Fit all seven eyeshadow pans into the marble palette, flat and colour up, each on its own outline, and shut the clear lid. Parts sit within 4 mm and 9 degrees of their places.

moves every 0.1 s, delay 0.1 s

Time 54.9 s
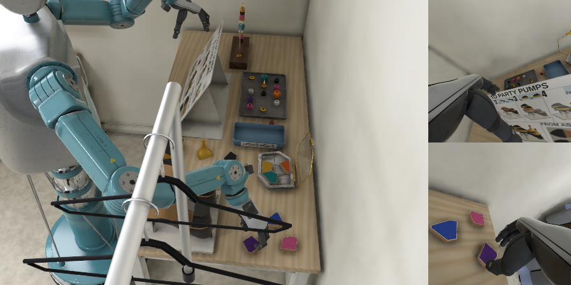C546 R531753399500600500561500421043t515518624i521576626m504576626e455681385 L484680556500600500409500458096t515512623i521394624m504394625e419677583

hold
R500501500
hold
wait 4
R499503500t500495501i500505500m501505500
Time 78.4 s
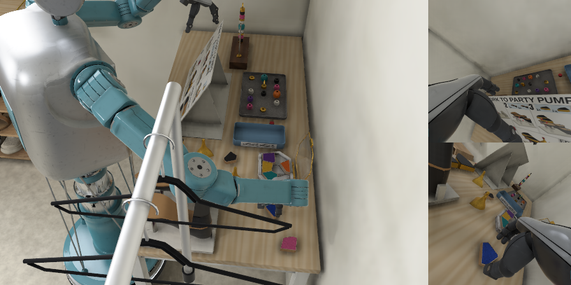C546 R552754429500600500499500600059t515510624i522584625m504584626e492679394 L494680568500600500417500444096t515512623i521394624m504394625e425677584

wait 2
R500506499
R500512498
R500515499500500501500
R500514500
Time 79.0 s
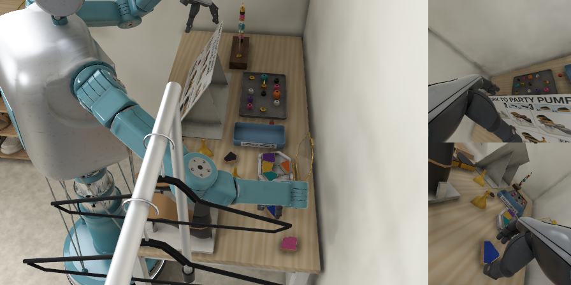C546 R552756428501600500499500600059t515510624i522584625m504584626e492681395 L494680568500600500417500444096t515512623i521394624m504394625e425677584

R500511500
R500507500
R500504500
hold
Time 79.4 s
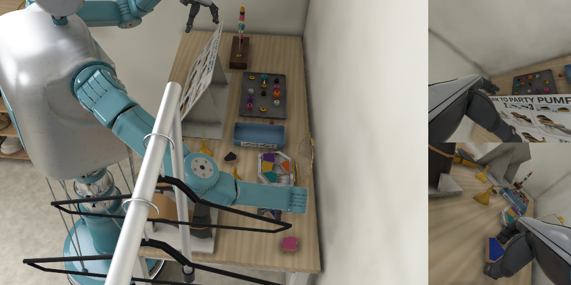C546 R552761428500600500499500600059t515510624i522584625m504584626e493684398 L494680568500600500417500444096t515512623i521394624m504394625e425677584

R500500500
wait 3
Rt500505500i500494500m500494500
Rt500511500i500488500m500488500
Rt500512500i500488500m500488500
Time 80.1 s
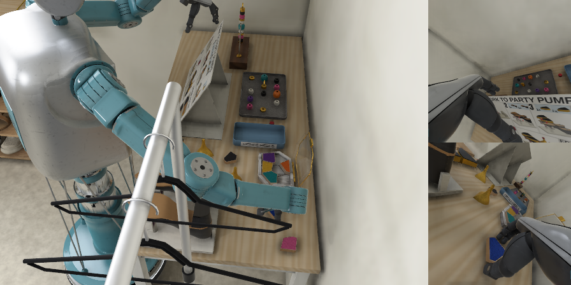C546 R552761428500600500499500600057t515510624i522583625m504583626e493684399 L494680568500600500417500444096t515512623i521394624m504394625e425677584

Rt500511500i500488500m500488500
Rt500498500i499501500m500494500
Rt500501499i499498499m500499499
Rt500508499i499496499
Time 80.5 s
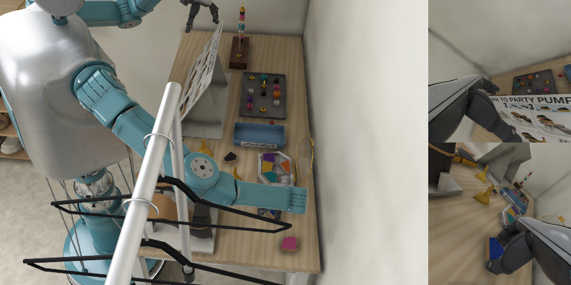C546 R552761428500600500499500600041t515516625i521574626m504570626e493684399 L494680568500600500417500444096t515512623i521394624m504394625e425677584

Rt501513498i500493499m500499499
Rt501513498i500493499
Rt501513498i500491499m500495499
Rt501512498i500490498
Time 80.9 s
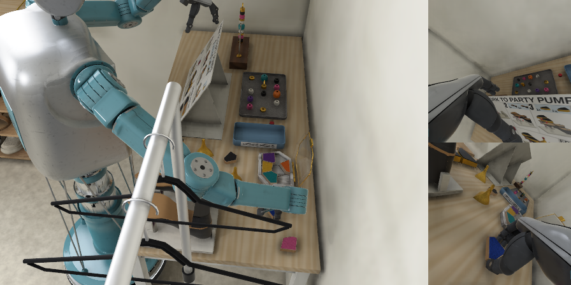C546 R552761428500600500499500600039t515519624i521574625m504571625e493684399 L494680568500600500417500444096t515512623i521394624m504394625e425677584

hold
hold
R500489500
R501477500
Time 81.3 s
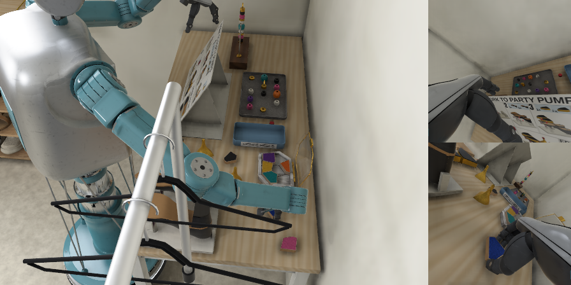C546 R552761429500600500499500600038t515518624i521573625m504570625e492683398 L494680568500600500417500444096t515512623i521394624m504394625e425677584

R507467502
R513465508500501500500
R522475523500505500500
R527489539500510500500
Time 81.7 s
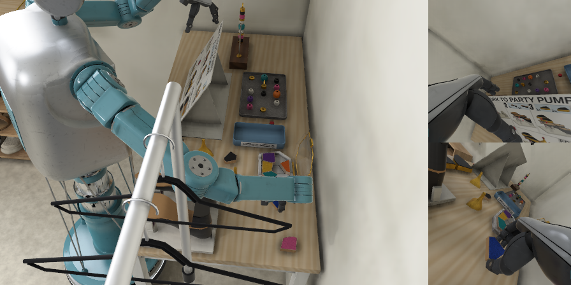C546 R555749430500600500500500600038t515518624i521573625m504570625e493679396 L494679567500600500417500444096t515512623i521394624m504394625e425677584

R520498553500515500500e510503518
R509500559500519500500
R501501562500521499500
R499502564500521499500
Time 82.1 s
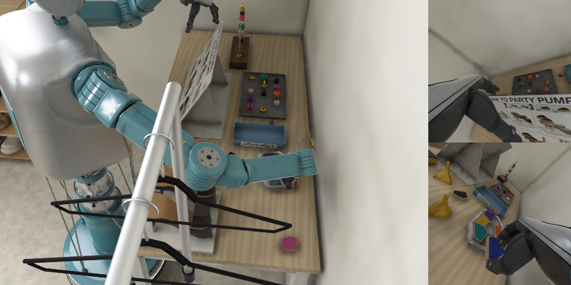C546 R563747453499600499524501597038t515518624i521573625m504570625e498680404 L494680568500600500417500444096t515512623i521394624m504394625e425677584

R499503561501519499500
R500505553501516499500
R500510536501511500500
R500516521501507500500
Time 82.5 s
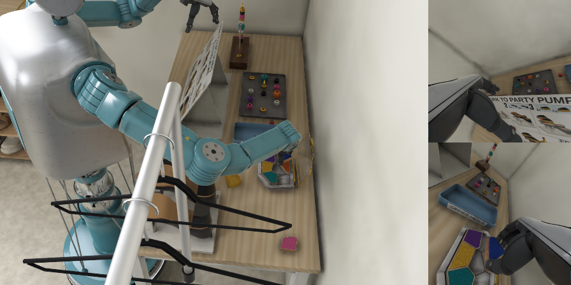C546 R563748477500600500548500588038t515518624i521573625m504570625e500683412 L494680568500600500417500444096t515512623i521394624m504394625e425677584

R500515508
R500509502
R501503499
R500501500
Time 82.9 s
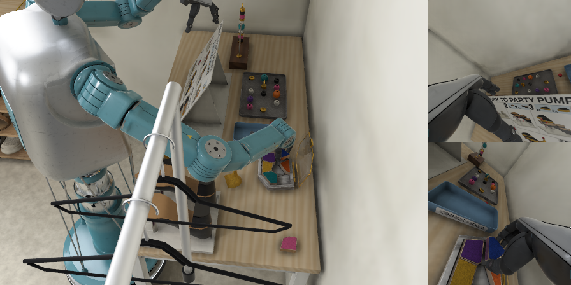C546 R563753481500600500552500586038t515518624i521573625m504570625e500685414 L494680568500600500417500444096t515512623i521394624m504394625e425677584

hold
hold
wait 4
R501501501
R501503501
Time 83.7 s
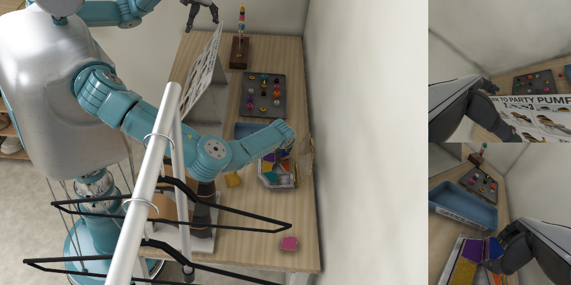C546 R563754481500600500552500586038t515518624i521573625m504570625e500686415 L494680568500600500417500444096t515512623i521394624m504394625e425677584

R501504501
R501505500
R501504500
R499502500
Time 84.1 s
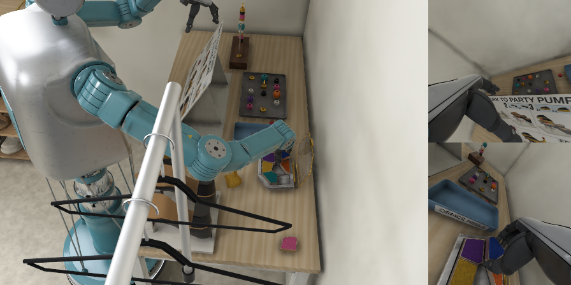C546 R564755481500600500552500586038t515518624i521573625m504570625e500686416 L494680568500600500417500444096t515512623i521394624m504394625e425677584

R498501499
R498502498
R498502498
R499502498
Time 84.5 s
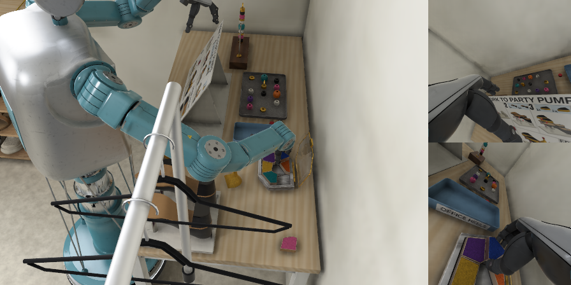C546 R563756481500600500552500586038t515518624i521573625m504570625e500687415 L494680568500600500417500444096t515512623i521394624m504394625e425677584

R500504499
R501504501
hold
hold
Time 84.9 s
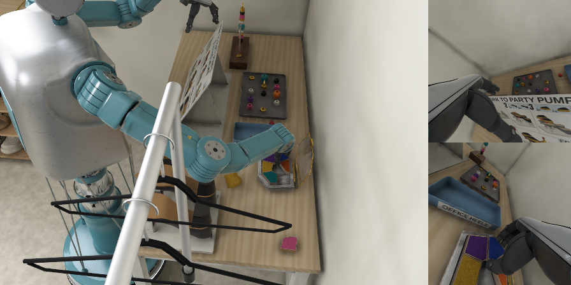C546 R563757481500600500552500586038t515518624i521573625m504570625e500687416 L494680568500600500417500444096t515512623i521394624m504394625e425677584

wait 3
Rt500506499i500496499m500499499
Rt500501500i500499500m500499500
Rt500499500i500501500m500501500
Rt500499500i500502500m500502500
Rt500498500i500503500m500503500
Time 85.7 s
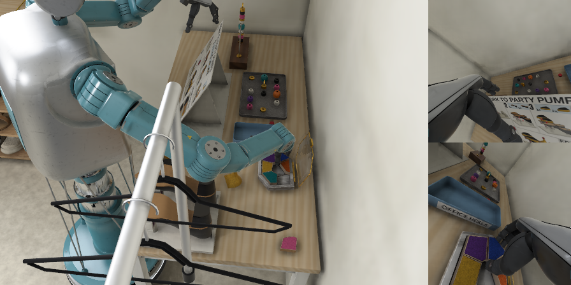C546 R563757481500600500552500586040t515516624i521574625m504570625e500687416 L494680568500600500417500444096t515512623i521394624m504394625e425677584

Rt500498500i500503500m500503500
Rt500495500i500506500m500509500
Rt500497500
Rt501499500
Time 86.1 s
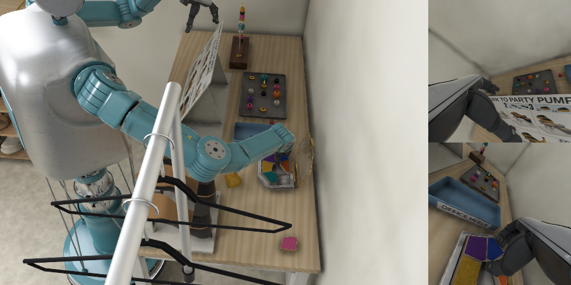C546 R563757481500600500552500586047t515514624i521578625m504574625e500687416 L494680568500600500417500444096t515512623i521394624m504394625e425677584

Ri499500500
hold
hold
R500491500
R499481500
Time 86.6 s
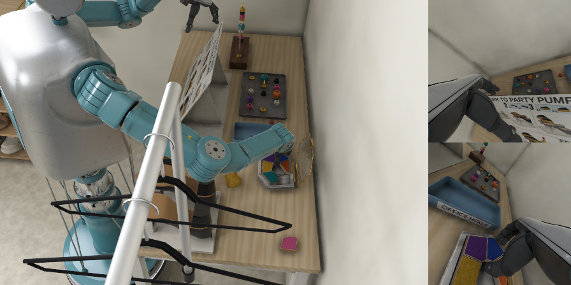C546 R563757481500600500552500586052t515513624i521580625m504581625e500687415 L494680568500600500417500444096t515512623i521394624m504394625e425677584

R499470498500501500500i501500500
R499464496500504500500e502480484
R498466488500516500500
R495475480500528500500
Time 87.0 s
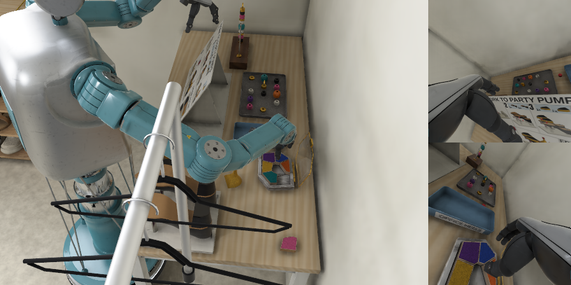C546 R563744479501600500556500583052t515513624i521580625m504581625e500679408 L494679568500600500417500444096t515512623i521394624m504394625e425677584

R493486476500534501500
R493494475500536501500
R494499475500536500500
R495500475501536500500
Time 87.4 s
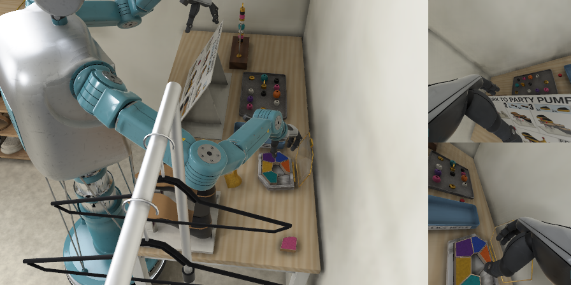C546 R560739470500600499585500552052t515513624i522580625m504581625e497676400 L494680568500600500417500444096t515512623i521394624m504394625e425677584

R495500475501536500500
R494501473500536500500
R495502471499536500500
R496503468500537500500
